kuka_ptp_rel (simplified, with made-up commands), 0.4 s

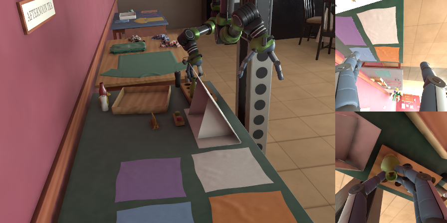R joints -40 -26 112 38 -82 91, 208 -30 143, 4 -1 -100, 57 -82 3, 15, tips 0 -18 145, 12 16 147, -12 12 146. L joints 87 -20 139 -30 -88 -97, 66 556 343, 19 42 -89, -97 23 -9, 126, tips 0 75 145, 12 -74 147, -12 -74 147. Torso joints 840. Base. Camera 511 1633 743, -7 -90 -42, -99 11 -7

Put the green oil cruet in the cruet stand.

R: PTP_REL {A1 0.04, A2 0.25, A3 -0.96, A4 0.07, A5 0.54, A6 -0.48}
R: GRIP(0.4)
